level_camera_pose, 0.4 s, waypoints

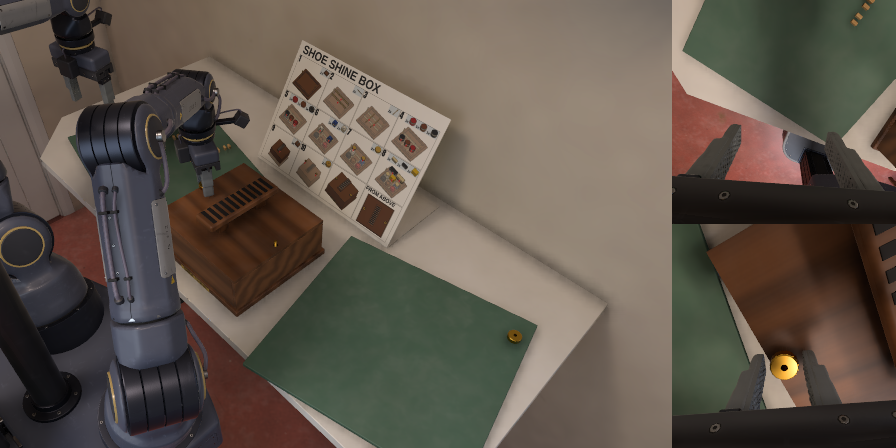R -225 809 906, 0 100 0, 42 0 -91, 35. L -465 706 1034, 0 100 0, 90 0 -45, 80. Base. Camera 1825, 4 71 70, 100 -5 0
R444702477500600500542500409035 L384676508500600500590500455080 B500500500

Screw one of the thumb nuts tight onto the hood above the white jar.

R444702476500600500597500477035
